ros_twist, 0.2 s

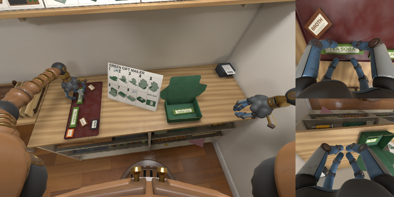R 485 -562 195, 22 28 -93, 56 75 36, 18, tips 0 -19 179, 18 0 178, 0 19 178, -19 0 179. L 698 581 46, 0 0 -100, -57 -82 0, 70, tips 0 46 178, 45 0 178, 0 -43 178, -44 0 178. Base. Head 1 57. Camera 105 1 922, 54 1 -84, 2 -100 0

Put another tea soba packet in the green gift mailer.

right_twist: {linear: {x: 0.000, y: 0.000, z: 0.000}, angular: {x: 0.00, y: 0.00, z: 0.00}}
right_gripper: {position: 0.019}
right_thumb: {thumb_x: 0.000, thumb_y: 0.000, thumb_z: 0.000}
right_index: {index_x: 0.000, index_y: 0.000, index_z: 0.000}
right_middle: {middle_x: 0.000, middle_y: 0.000, middle_z: 0.000}
right_ring: {ring_x: 0.000, ring_y: 0.000, ring_z: 0.000}
left_twist: {linear: {x: -0.001, y: 0.001, z: -0.089}, angular: {x: 0.00, y: 0.00, z: 0.00}}
left_gripper: {position: 0.078}
left_thumb: {thumb_x: 0.000, thumb_y: 0.000, thumb_z: 0.000}
left_index: {index_x: 0.000, index_y: 0.000, index_z: 0.000}
left_middle: {middle_x: 0.000, middle_y: 0.000, middle_z: 0.000}
left_ring: {ring_x: 0.000, ring_y: 0.000, ring_z: 0.000}
cmd_vel: {linear: {x: 0.000, y: 0.000}, angular: {z: 0.00}}
head: {pan: 0.00, tilt: 0.00}
